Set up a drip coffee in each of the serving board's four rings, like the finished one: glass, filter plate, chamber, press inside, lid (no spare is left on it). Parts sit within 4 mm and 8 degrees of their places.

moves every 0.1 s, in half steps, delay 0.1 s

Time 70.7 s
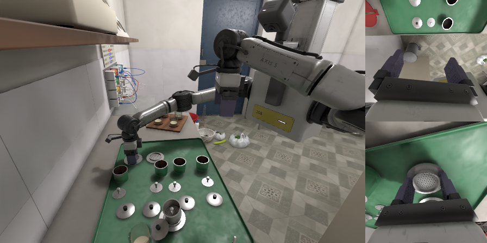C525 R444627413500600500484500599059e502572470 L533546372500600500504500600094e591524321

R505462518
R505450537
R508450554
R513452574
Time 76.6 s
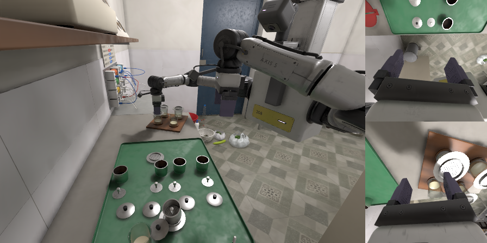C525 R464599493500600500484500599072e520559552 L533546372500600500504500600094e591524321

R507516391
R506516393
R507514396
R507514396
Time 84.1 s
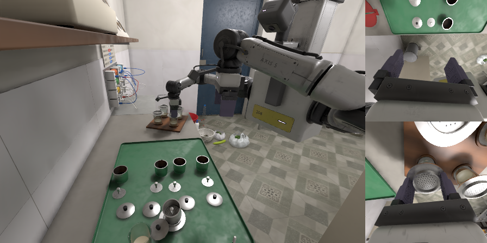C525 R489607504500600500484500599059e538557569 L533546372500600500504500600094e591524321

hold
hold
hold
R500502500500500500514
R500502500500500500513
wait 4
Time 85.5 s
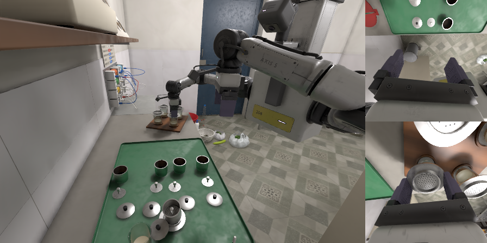C525 R489606504500600500484500599072e538557568 L533546372500600500504500600094e591524321

R502456477
R505464459
R507472442500500500505
R507480426e450500460
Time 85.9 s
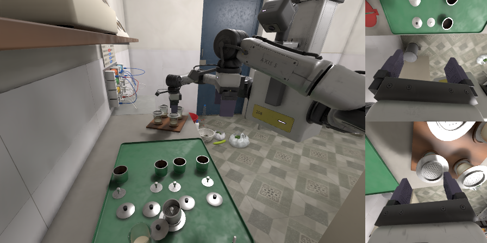C525 R490597499500600500484500599072e535557566 L533546372500600500504500600094e591524321

R505484417e442500450
R506490404e436504438
R509496397500500500505e434508428
R508502394500500500505e435508420
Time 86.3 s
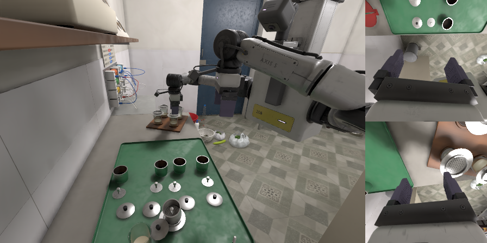C525 R491593481500600500484500599072e523557555 L533546372500600500504500600094e591524321

R508508394498500499505e441508421
R510514395498500499497
R510514395
R510514399
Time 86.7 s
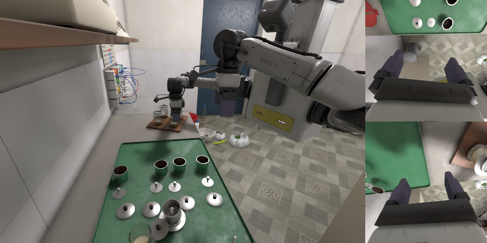C525 R494595457500600500484500599077e510559536 L533546372500600500504500600094e591524321

R511514402
R512514400
R511514398
R509516397
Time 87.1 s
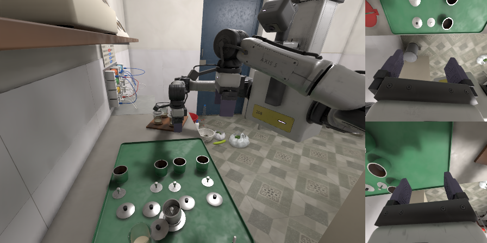C525 R496598435500600500484500599074e502562516 L533546372500600500504500600094e591524321

R507520396e485504397
R507522398
R508522405
R506528417
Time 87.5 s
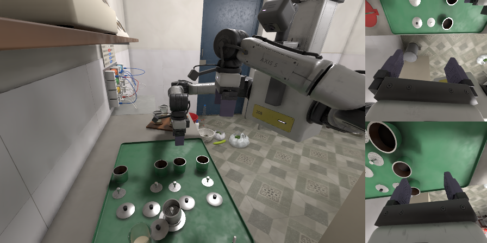C525 R498602413500600500484500599074e498563494 L533546372500600500504500600094e591524321

R505534434
R503534460
R500532480
R498522495
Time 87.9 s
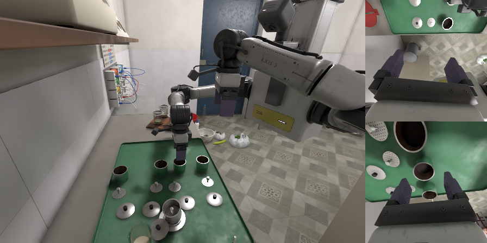C525 R500608398500600500484500599074e499567479 L533546372500600500504500600094e591524321

R500514500
hold
hold
R500500500
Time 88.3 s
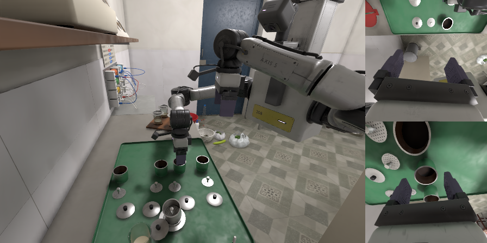C525 R500612397500600500484500599074e500569479 L533546372500600500504500600094e591524321

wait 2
R500512500
R500526500
R498532499
R499530497
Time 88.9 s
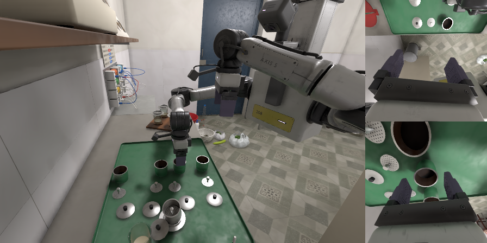C525 R500615397500600500484500599074e500570479 L533546372500600500504500600094e591524321

R501530498
R501528498500500500490
R500520500
R500510500
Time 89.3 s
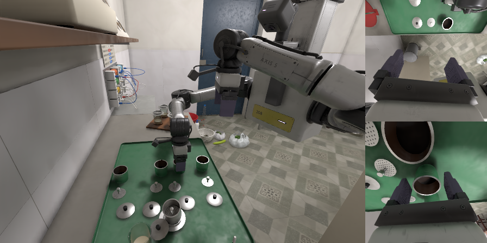C525 R500621397500600500484500599074e501573478 L533546372500600500504500600094e591524321

R500504500
R500502500
R500500500500500500483
hold
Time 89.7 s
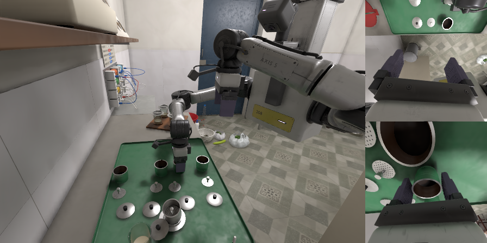C525 R500623397500600500484500599064e501574478 L533546372500600500504500600094e591524321

hold
hold
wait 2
R499484508
R499466517
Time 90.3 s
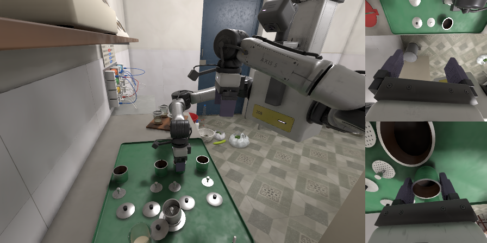C525 R500623397500600500484500599056e501574478 L533546372500600500504500600094e591524321

R496456533
R490454551
R485454572
R482456588
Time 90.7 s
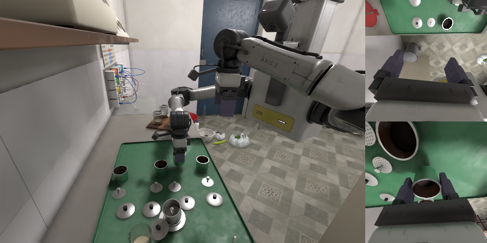C525 R499614404500600499484501599056e499570485 L533546372500600500504500600094e591524321

R481462597
R481466601
R479470605
R478472607
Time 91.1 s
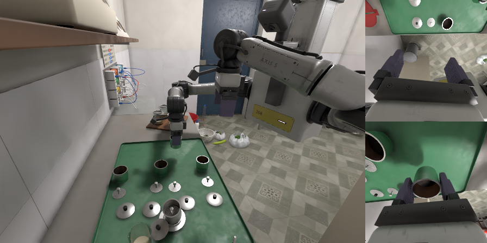C525 R494605424500600499484501599056e500565505 L533546372500600500504500600094e591524321

R478474607
R479476605
R478478602
R476478601
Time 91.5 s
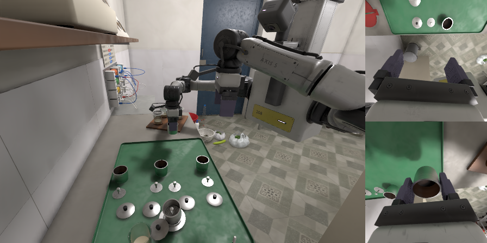C525 R489600447500600499484501599056e505562527 L533546372500600500504500600094e591524321

R477478604
R477480606
R478480607
R479482609
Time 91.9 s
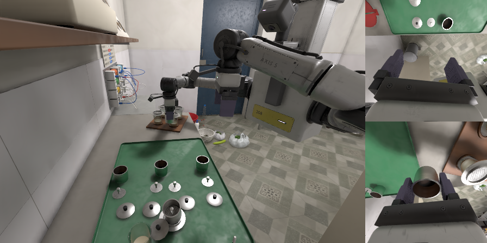C525 R484595470500600499484501599056e515559545 L533546372500600500504500600094e591524321

R479482609
R480482607
R481484606
R481486606
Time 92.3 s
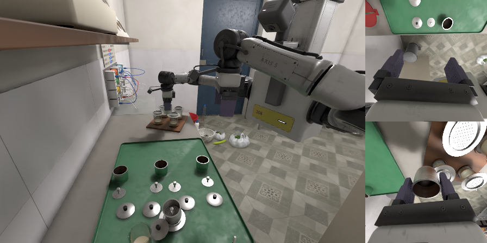C525 R479591494500600499484501599056e527557559 L533546372500600500504500600094e591524321

R480486607
R479488609
R478492608
R477496606
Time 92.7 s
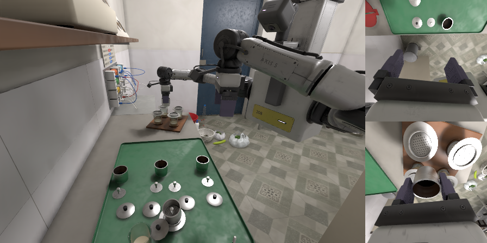C525 R475588517500600499484501599056e537555568 L533546372500600500504500600094e591524321

R479502596
R484508580
R491516553
R496522524
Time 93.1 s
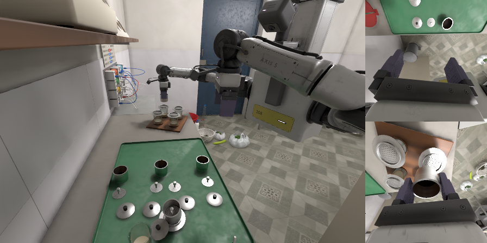C525 R470588538500600499484501599056e543554572 L533546372500600500504500600094e591524321

R497518507
R500512500
hold
hold
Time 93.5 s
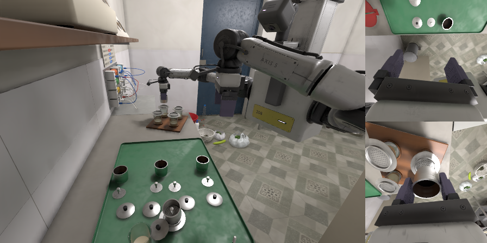C525 R469592541500600500484500599056e544554572 L533546372500600500504500600094e591524321

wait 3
R498502499
R499508497
R501510498
R501510498
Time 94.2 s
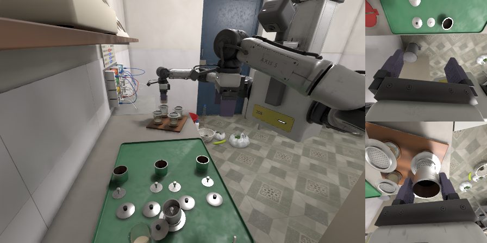C525 R469593541500600500484500599056e544554572 L533546372500600500504500600094e591524321

R498510499
R498512499
R498512499
R498510499
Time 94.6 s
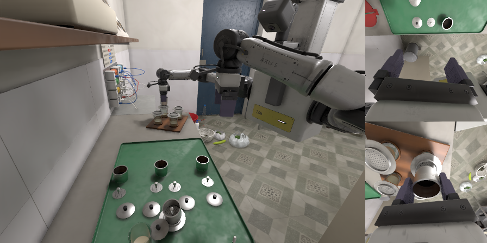C525 R469595541500600500484500599056e544554572 L533546372500600500504500600094e591524321

R498510499
R500512500
R500512500
R500512500
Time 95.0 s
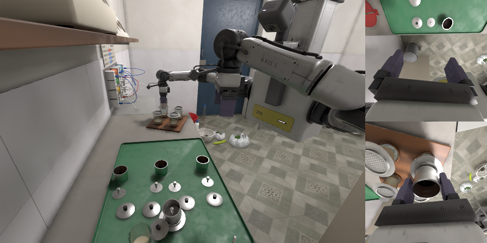C525 R469598541500600500484500599056e544554572 L533546372500600500504500600094e591524321

R501512498
R501512498
R500508500
hold
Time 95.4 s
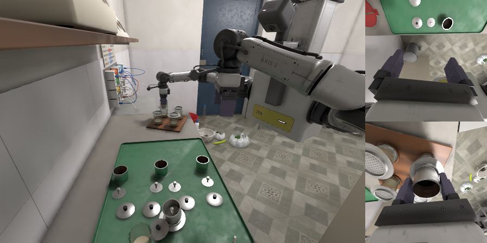C525 R469601540500600500484500599056e544555572 L533546372500600500504500600094e591524321

hold
hold
hold
R500502500500500500515
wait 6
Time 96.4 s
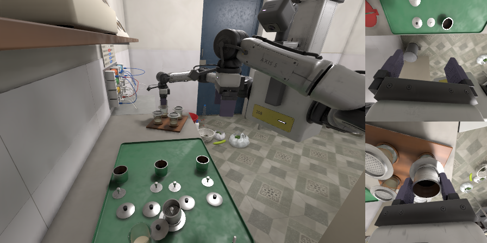C525 R469601541500600500484500599056e544555572 L533546372500600500504500600094e591524321

hold
hold
hold
R501476498
R502452496
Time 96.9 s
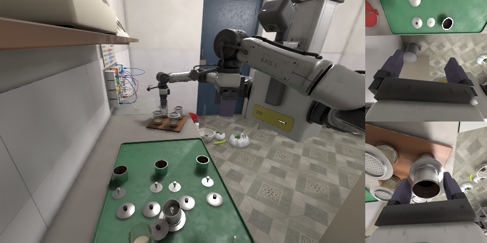C525 R469601541500600500484500599071e544555572 L533546372500600500504500600094e591524321

R500440496
R501442494
R509456475
R517474453500500500503
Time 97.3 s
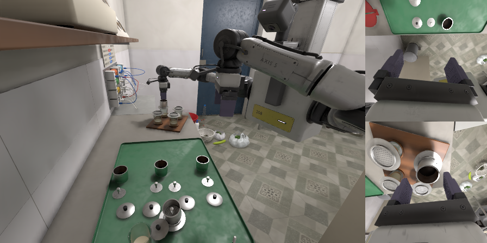C525 R469588539500600500484500599071e543554572 L533546372500600500504500600094e591524321

R528488429
R536496411
R541502400
R542506396
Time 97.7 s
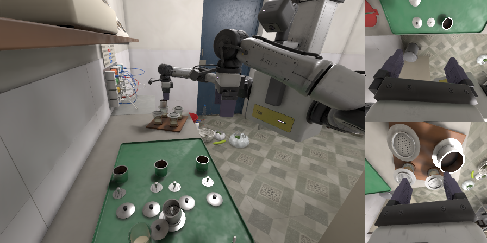C525 R476586523500600500484500599074e541554570 L533546372500600500504500600094e591524321

R541510394
R541512394
R541512394
R538512396e448510459
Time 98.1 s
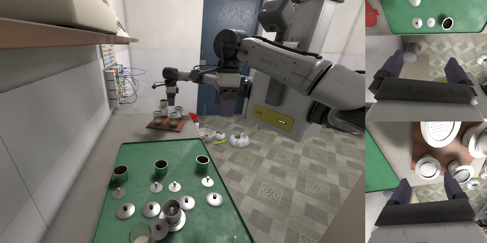C525 R486588500500600500484500599074e534556565 L533546372500600500504500600094e591524321

R540512397e447510452
R539512399e444508444
R541514400e445514438
R539514399e442516428
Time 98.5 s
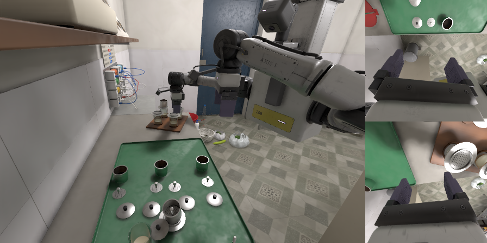C525 R495590478500600500484500599074e523559555 L533546372500600500504500600094e591524321

R540518397e443518422
R543518394e444520411
R542516396e448516406
R540520397
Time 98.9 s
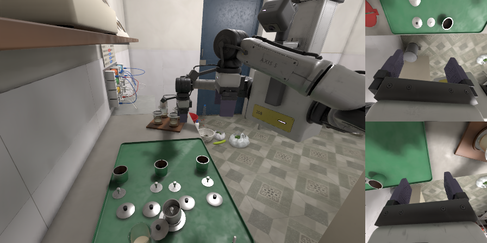C525 R504594455500600500484500599074e510562537 L533546372500600500504500600094e591524321

R539522399
R540520397
R540522397
R542524398
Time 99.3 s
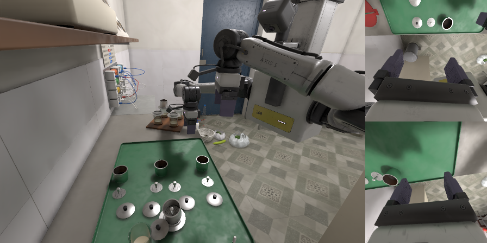C525 R513598433500600500484500599074e502566515 L533546372500600500504500600094e591524321

R541524400
R539526404
R534530410
R528532423
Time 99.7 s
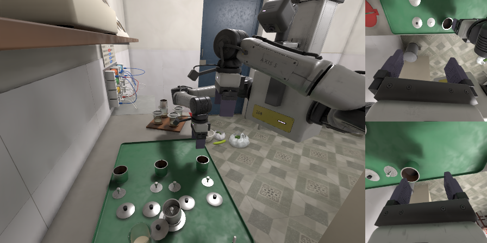C525 R522604411500600500484500599074e499571491 L533546372500600500504500600094e591524321

R519532449
R510530474
R503522493
R501514498
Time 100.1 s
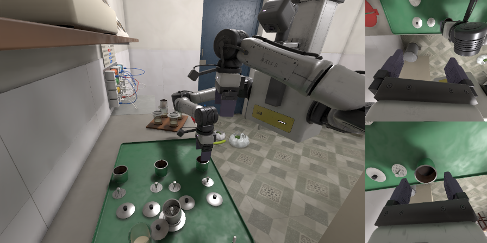C525 R526611401500600500484500599074e501575479 L533546372500600500504500600094e591524321

R500506500
R500502500
hold
hold
hold
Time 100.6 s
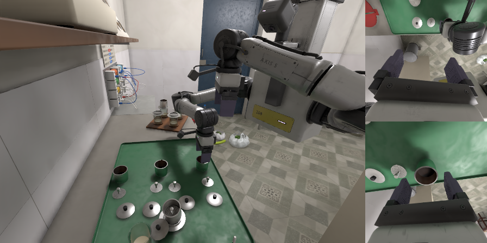C525 R526612401500600500484500599074e501576479 L533546372500600500504500600094e591524321

R500512500
R500526500
R500532500
R500530500
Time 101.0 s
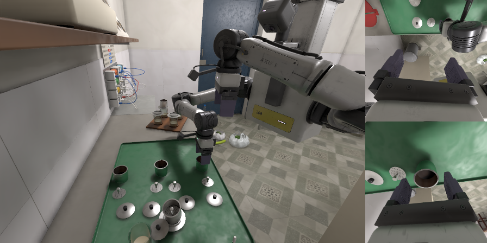C525 R526616401500600500484500599074e501577479 L533546372500600500504500600094e591524321

R500528500
R502526501500500500490
R502518501
R500510500
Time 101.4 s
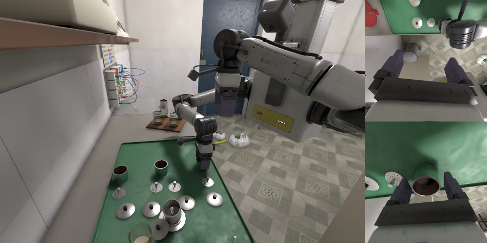C525 R526622401500600500484500599074e502581479 L533546372500600500504500600094e591524321

R500504500
R500502500
R500500500500498500483
hold
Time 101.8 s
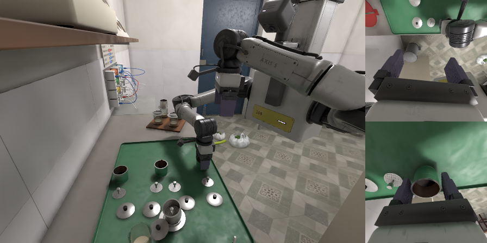C525 R526623401500600500484500599060e502581479 L533546372500600500504500600094e591524321

hold
hold
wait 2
R499482506
R497464516
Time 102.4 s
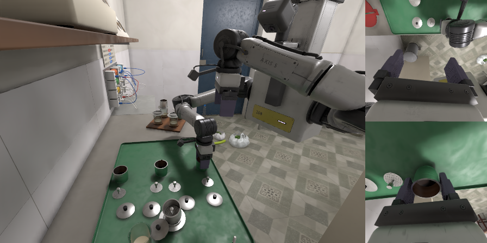C525 R526622402500600500483500599056e502581479 L533546372500600500504500600094e591524321

R492454532
R487454549
R484456570
R483456587
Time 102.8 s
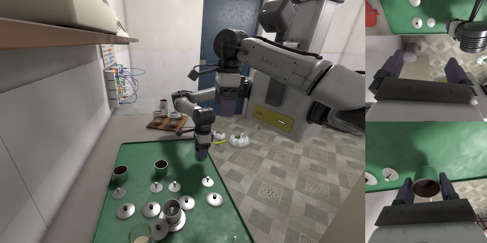C525 R524612410500600499483501599056e500576486 L533546372500600500504500600094e591524321

R484460598
R484464605
R482468608
R480472607
